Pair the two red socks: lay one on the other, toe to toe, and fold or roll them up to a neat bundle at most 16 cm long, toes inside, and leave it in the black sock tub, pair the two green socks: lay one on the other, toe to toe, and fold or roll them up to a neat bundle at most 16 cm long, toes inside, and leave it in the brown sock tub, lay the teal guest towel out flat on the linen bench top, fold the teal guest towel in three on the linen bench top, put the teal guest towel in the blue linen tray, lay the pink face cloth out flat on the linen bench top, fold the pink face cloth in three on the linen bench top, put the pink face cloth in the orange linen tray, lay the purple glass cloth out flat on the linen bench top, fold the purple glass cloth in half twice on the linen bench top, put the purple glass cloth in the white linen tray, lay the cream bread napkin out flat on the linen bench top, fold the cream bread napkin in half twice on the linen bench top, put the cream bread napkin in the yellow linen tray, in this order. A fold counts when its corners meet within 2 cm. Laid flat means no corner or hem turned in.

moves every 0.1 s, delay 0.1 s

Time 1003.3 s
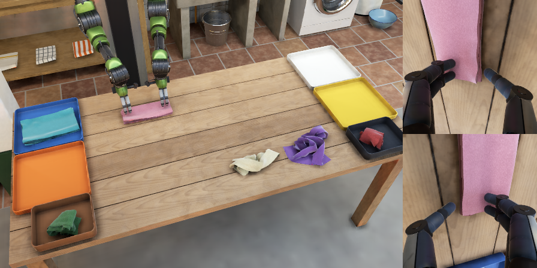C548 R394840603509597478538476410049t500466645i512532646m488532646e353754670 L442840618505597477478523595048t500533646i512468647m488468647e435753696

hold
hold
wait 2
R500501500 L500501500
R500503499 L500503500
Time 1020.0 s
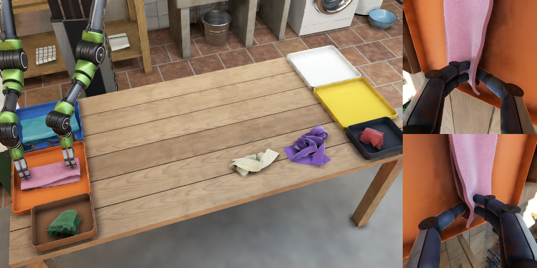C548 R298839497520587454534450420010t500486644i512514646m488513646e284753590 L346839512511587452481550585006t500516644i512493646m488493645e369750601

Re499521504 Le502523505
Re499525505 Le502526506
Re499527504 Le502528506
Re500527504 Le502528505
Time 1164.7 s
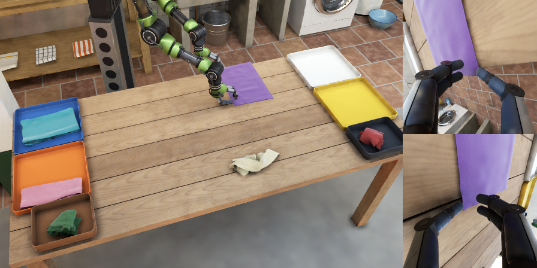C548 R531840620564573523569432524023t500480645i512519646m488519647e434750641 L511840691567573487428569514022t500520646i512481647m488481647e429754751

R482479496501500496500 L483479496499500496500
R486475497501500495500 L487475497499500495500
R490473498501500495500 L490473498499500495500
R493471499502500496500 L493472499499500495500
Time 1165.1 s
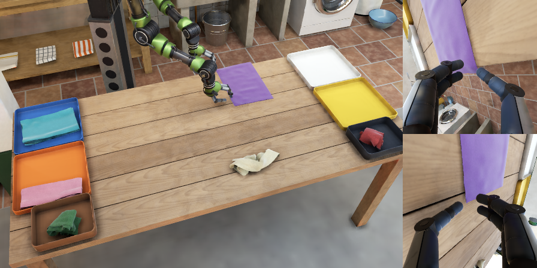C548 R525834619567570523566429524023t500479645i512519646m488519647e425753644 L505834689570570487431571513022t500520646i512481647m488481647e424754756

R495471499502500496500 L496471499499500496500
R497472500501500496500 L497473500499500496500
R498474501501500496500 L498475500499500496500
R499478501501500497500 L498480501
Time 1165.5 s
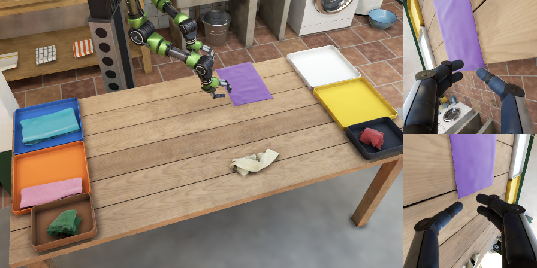C548 R523825618570567525563426522023t500479645i512519646m488519647e420754646 L504825688573567486435575512022t500520646i512481647m488481647e421755759

R499483501 L499483501
R499489501
R499494501500500499500 L500494501500500499500
hold
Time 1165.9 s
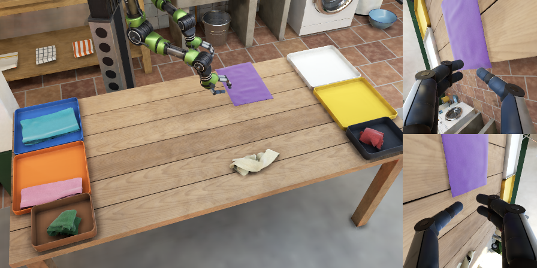C548 R523819618572565525561424522023t500479645i512519646m488519647e418754647 L503819688575565486436576512022t500520646i512481647m488481647e420755761

hold
hold
hold
B500503497
B501509491
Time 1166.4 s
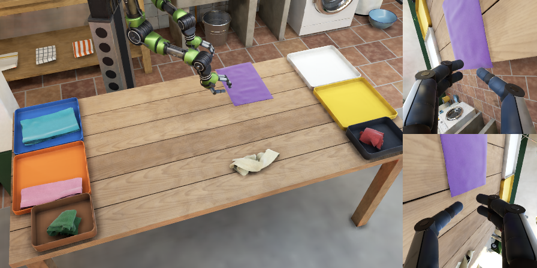C548 R523818618572564525561424522023t500479645i512519646m488519647e418754647 L503819688575564486437577512022t500520646i512481647m488481647e420755761

B501517484
B502524477
B503530471
B503535465
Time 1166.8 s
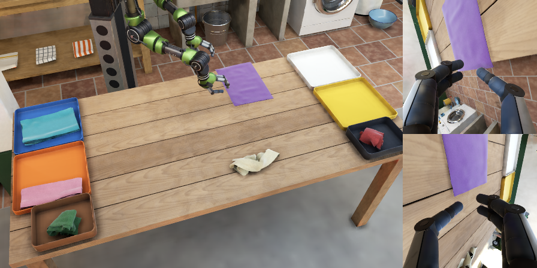C548 R520818618573564522562423519023t500479645i512519646m488519647e416754653 L503819689575564483437577515022t500520646i512481647m488481647e423755766

B504541459
B505547454
B506551449
B506555444
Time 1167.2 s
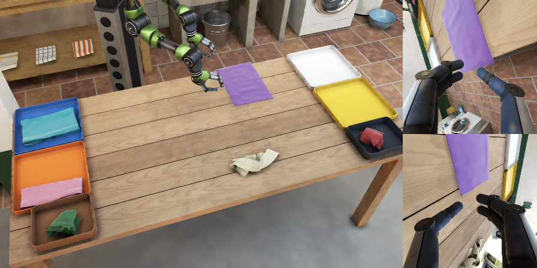C548 R512818621575564513563423511023t500479645i512519646m488519647e413754668 L504819694572564474440577523022t500520646i512481647m488481647e434755780

B507560440
B508564437
B508566434
L500500501 B508568432
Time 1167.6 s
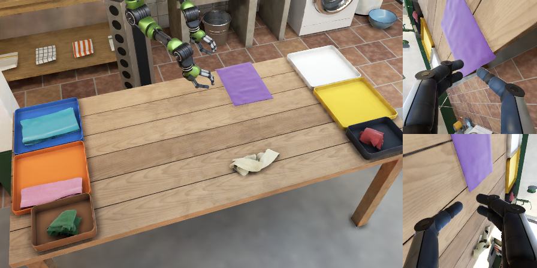C548 R501818627577564499564423499023t500479645i512519646m488519647e412754690 L506819699566564461445577533022t500520646i512481647m488481647e453755796

B509570431
R500500500 B509571429
B509571429
B509571429
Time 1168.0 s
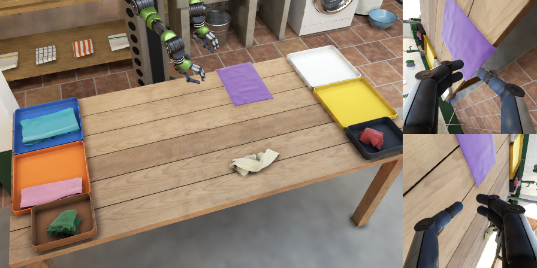C548 R489818636575564483563423486023t500479645i512519646m488519647e415754716 L510819705556564448453577544022t500520646i512481647m488481647e478755811

B509570430
B509568432
B508566434
B508564437
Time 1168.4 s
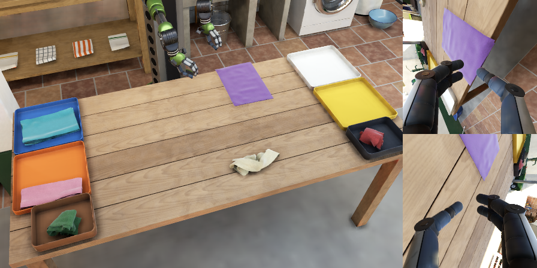C548 R480818647569564467558423473023t500479645i512519646m488519647e425754741 L515819711544564437463577553022t500520646i512481647m488481647e506755821

B507560440
B506556444
B506552449
B505547454
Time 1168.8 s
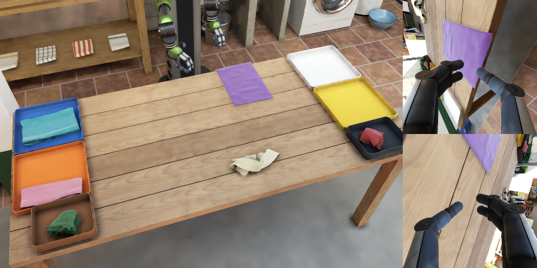C548 R474818658562564455552424462023t500479645i512519646m488519647e437754761 L520819714531564430474577559022t500520646i512481647m488481647e532755824

B504541459
B503536464
B503530470
B502523477
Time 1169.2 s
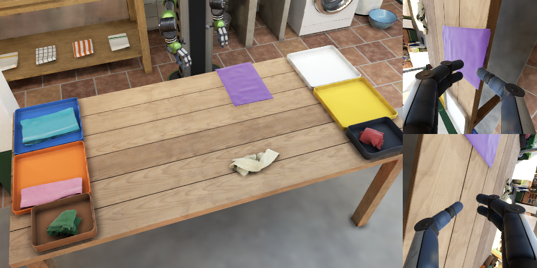C548 R471818666555565447547424456023t500479645i512519646m488519647e448754773 L524819716522564427482577562022t500520646i512481647m488481647e550755823

B501516483
B501510490
hold
hold
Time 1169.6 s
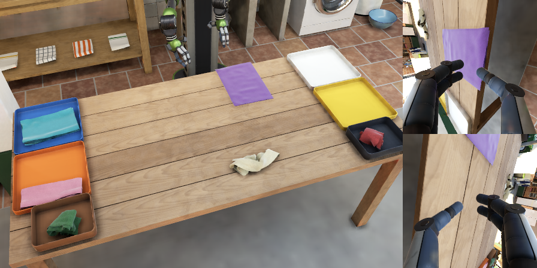C548 R470818670552565444545424453023t500479645i512519646m488519647e453754778 L526819717518564426485577563022t500520646i512481647m488481647e557755822

hold
hold
hold
hold
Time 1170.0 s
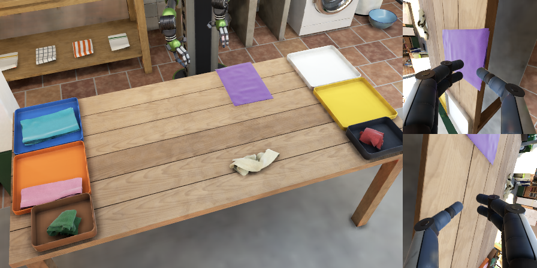C548 R469818670552564444544424453023t500479645i512519646m488519647e453754778 L525819716518564426485577563022t500520646i512481647m488481647e557755822

Lt500512500i500509500m500509500
Lt500522502
Lt500528502m500508500
Lt500528500
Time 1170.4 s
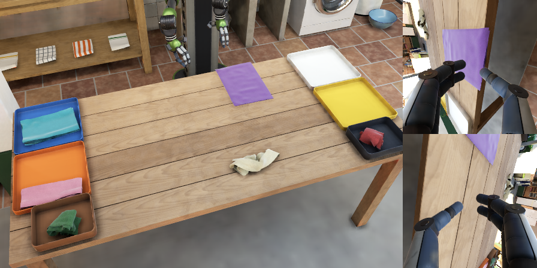C548 R470818670552564444545424453023t500479645i512519646m488519647e453754778 L525819716518564426485577563026t500530646i512487647m488486647e557755822

Lt500528497
Lt500525495
Lt500520496
Lt500515496
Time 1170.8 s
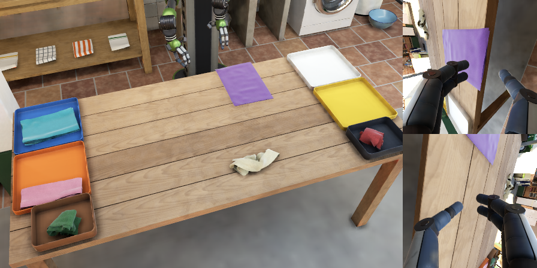C548 R469818670552564444544424453023t500479645i512519646m488519647e453754778 L525819716518564426485577563057t500564645i512490647m488490647e557755822

Lt500512497
Lt500511496
Lt500510496
Lt500510495
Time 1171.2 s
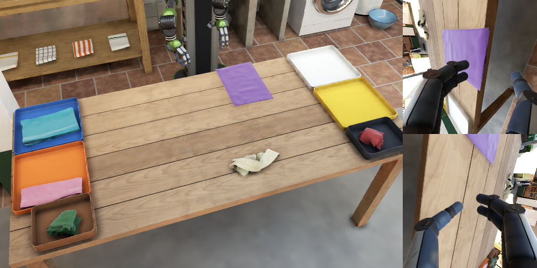C548 R470818670552564444544424453023t500479645i512519646m488519647e453754778 L525819716518564426485577563075t500582641i512490647m488490647e557755822

Lt500509495
Lt500509495
Rt500488500i500491500m500491500 Lt500506496
Rt500477502m500490500
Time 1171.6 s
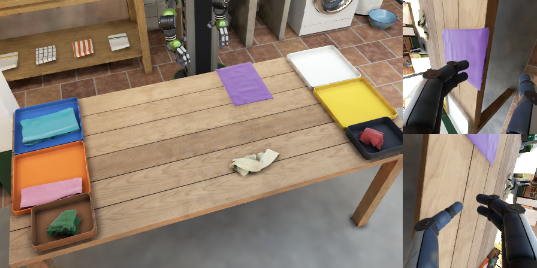C548 R470818670552564444544424453023t500479645i512519646m488519647e453754778 L525819716518564426485577563086t500594635i512490647m488490647e557755822

Rt500472502i500492500
Rt500473500
Rt500472497
Rt500476496
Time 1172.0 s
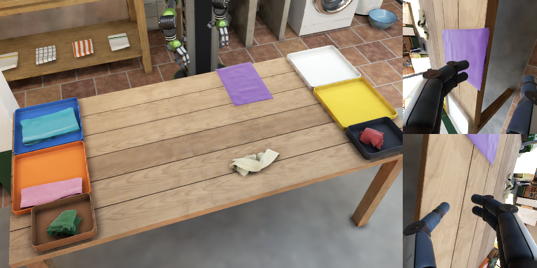C548 R469818670552564444544424453042t500452647i512511646m488510647e453754778 L525819716518564426485577563089t500597633i512490647m488490647e557755822

Rt500481496
Rt500486496
Rt500488496
Rt500490497
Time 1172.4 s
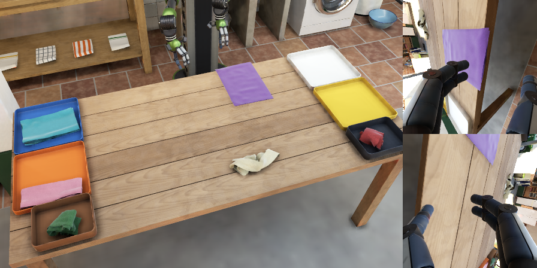C548 R470818670552564444544424453067t500426643i512510646m488510646e453754778 L525819716518564426485577563089t500597633i512490647m488490647e557755822

Rt500491497
Rt500492497
Rt500491496
Rt500491495
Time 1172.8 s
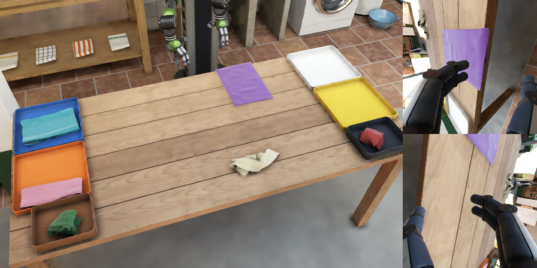C548 R469818670552564444544424453079t500414639i512510646m488510646e453754778 L525819716518564426485577563089t500597633i512490647m488490647e557755822

Rt500492495
R502500502 L502500501
R509502507 L510501502500502500500
R519505513500501500500 L521502502500504500500
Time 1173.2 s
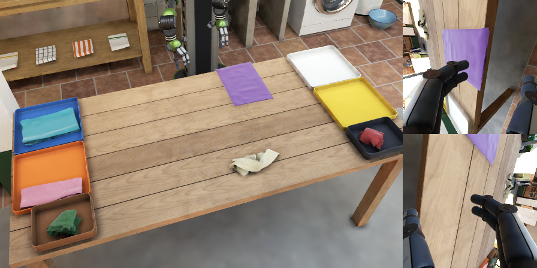C548 R470818670552564444544424453089t500403633i512510646m488510646e453754778 L525819716518564426485577563089t500597633i512490647m488490647e557755822

R532509520499502500500 L534505502499506500500
R543513525499503499500 L544508502499508500500
R549517529499503499500 L548511500499509500500
R551518529499503499500 L548515498499509500500
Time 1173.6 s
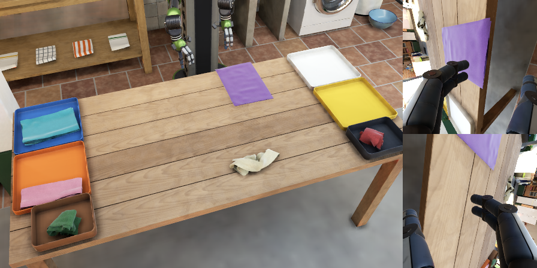C548 R478821675551564443543423453090t500403633i512510646m488509646e454755783 L534821716513564424489577563089t500597633i512490647m488490647e559755827

R551520528499503499500 L545517495498509500500
R552522527499503499500 L541520493499509500500
R551523526499503499500 L537522490499508499500
R550525526499503499500 L534524489499507499500
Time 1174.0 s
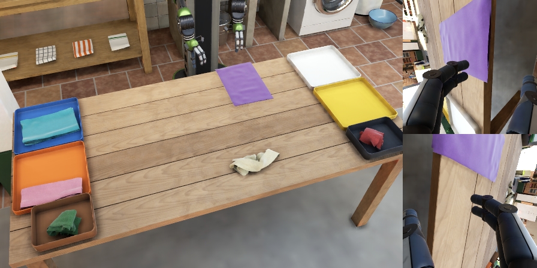C548 R494828683550563440541423452090t500403633i512510646m488509646e454755789 L549826715505563423495577563089t500597633i512490647m488490647e559755830

R547524524 L530526488498506500500
R543522522499502499500 L526526488498506500500
R535518518 L520523488
R527514514500501499500 L514518491500503499500
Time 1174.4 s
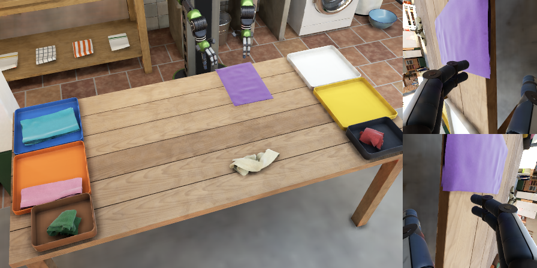C548 R510835691548562438539422452090t500403632i512510646m488509646e454755789 L559834711499562422500578562089t500597633i512490647m488490647e558755825

R516508509 L508511494500502499500
R508503505500500499500
hold
R501500501
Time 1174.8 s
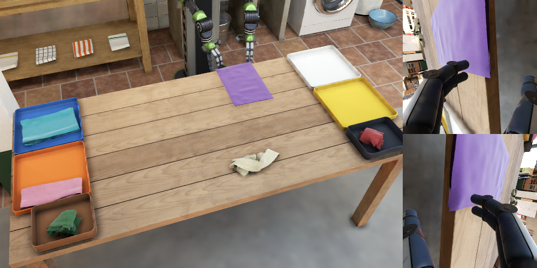C548 R517839694548562438538421451090t500403633i512510646m488509646e455755787 L562839708497562421503579562089t500597633i512490647m488490647e558755820

hold
hold
hold
hold
hold
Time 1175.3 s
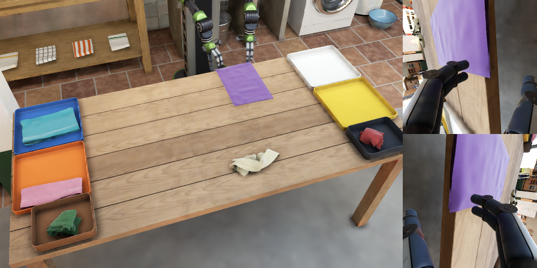C548 R517839694548562438538421451090t500403633i512510646m488509646e455755787 L562839708497562421503579562089t500597633i512490647m488490647e558755820

L499499500
R499500501
L499500500
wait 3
R501501500 L500501500
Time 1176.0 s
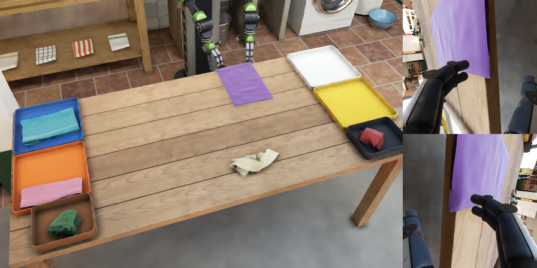C548 R517840694548562438538421451090t500403632i512510646m488509646e455755787 L562839708497562421503579562089t500597633i512490647m488490647e558755819

R503504499 L500504499
R504509498 L500509498
R505513499 L500512497
R504515499 L501515498
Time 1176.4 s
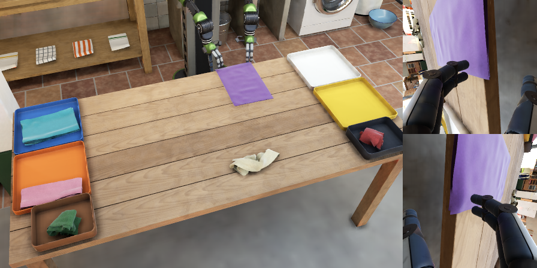C548 R518841694548562438538421451090t500403632i512510646m488509646e456755786 L562841708497562421503579562089t500597633i512490647m488490647e559755818

R503515499 L501515498
R502514500 L500514500
R501510501 L500510500
R500506501
